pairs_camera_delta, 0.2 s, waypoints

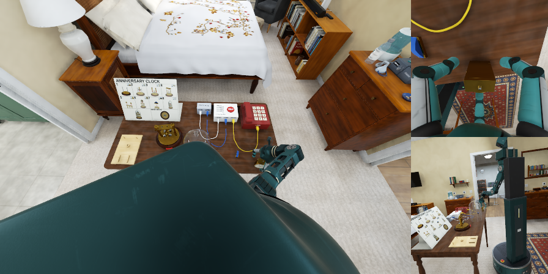R 343 147 836, 0 50 87, 74 58 -33, 88, tips 0 -52 153, 45 26 153, -45 26 153. Base. Head 64 60. Camera 859, 0 -50 -87

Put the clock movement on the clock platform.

position x=+0 y=-1 z=+1 grip=-11 thumb thumb_x=+0 thumb_y=+8 thumb_z=+0 index index_x=-7 index_y=-4 index_z=+0 middle middle_x=+7 middle_y=-4 middle_z=+0 | base forward=+0 left=+0 turn_left=+0.0
